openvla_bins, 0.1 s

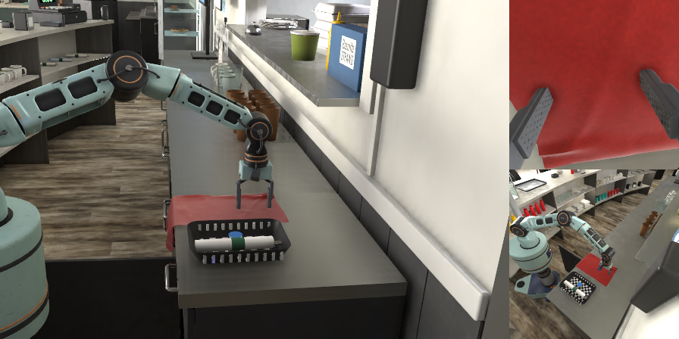R -2 100 1565, -4 94 34, -98 2 -18, 79. Camera 642, 4 -94 -34

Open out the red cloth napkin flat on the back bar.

135 127 130 128 128 128 254
